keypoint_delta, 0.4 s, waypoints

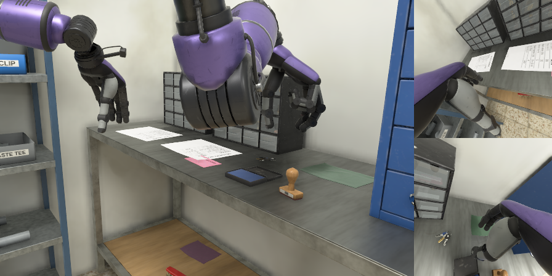R 259 167 995, -6 100 3, 99 6 9, 77, tips 26 26 218, 42 127 220, 11 131 219, -18 71 116, -37 69 105. L -343 202 1160, 0 100 0, -11 0 -99, 168, tips 26 19 216, 37 -182 218, 7 -183 219, -22 -184 213, -49 -181 180. Camera 1207, 0 22 98, 100 -1 0

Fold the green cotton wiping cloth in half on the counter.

R544507506527501525471499479t500517500i500491500m500487500r501499500l501500500 L500500500499500500499501500
